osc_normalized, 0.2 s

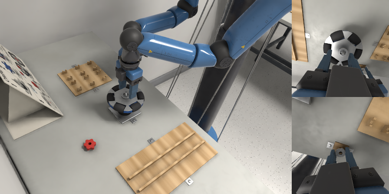R 331 -217 36, 0 0 -100, 50 -86 0, 31. L 474 -47 135, 0 0 -100, 1 -100 0, 52. Base. Camera 908 463 796, -51 -48 -71, -76 64 11

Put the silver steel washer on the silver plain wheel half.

[0.039, 0.047, 0.176, 0.000, 0.000, 0.000, 0.52, 0.039, 0.212, 0.009, 0.000, 0.000, 0.000, -0.11, 0.000, 0.000, 0.000]
